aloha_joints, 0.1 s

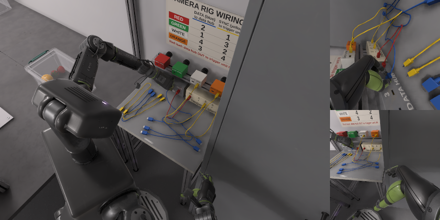R joints 54 82 -90 138 -142 21 -101, 310 -146 136, -14 61 -78, 98 22 0, 96, tips 15 -12 123, 21 106 124, 4 106 125, -13 107 122, -28 104 102. L joints 96 59 -142 77 15 19 24, 553 397 57, 54 18 -82, -28 96 2, 5, tips 19 -31 124, 16 -56 125, 7 -45 62, -10 -43 56, -22 -42 51. Torso joints 468. Base. Camera 61 -356 1085, 30 50 -81, 85 -53 -1
[1.681, 1.023, -2.485, 1.345, 0.266, 0.338, 0.423, 0.05, 0.019, -0.031, 0.124, 0.016, -0.056, 0.125, 0.007, -0.045, 0.062, -0.010, -0.043, 0.056, -0.022, -0.042, 0.051, 0.945, 1.423, -1.579, 2.405, -2.480, 0.366, -1.769, 1.00, 0.015, -0.012, 0.123, 0.021, 0.106, 0.124, 0.004, 0.106, 0.125, -0.013, 0.107, 0.122, -0.028, 0.104, 0.102, 0.468, 0.000, 0.000, 0.000]

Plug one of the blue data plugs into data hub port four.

[1.651, 1.016, -2.448, 1.283, 0.212, 0.376, 0.468, 0.00, 0.019, -0.060, 0.111, 0.022, -0.026, 0.109, 0.007, -0.045, 0.062, -0.010, -0.043, 0.056, -0.022, -0.041, 0.051, 0.954, 1.422, -1.578, 2.407, -2.465, 0.373, -1.776, 1.00, 0.015, -0.012, 0.123, 0.021, 0.106, 0.124, 0.004, 0.106, 0.125, -0.013, 0.107, 0.122, -0.028, 0.104, 0.102, 0.466, 0.000, 0.000, 0.000]
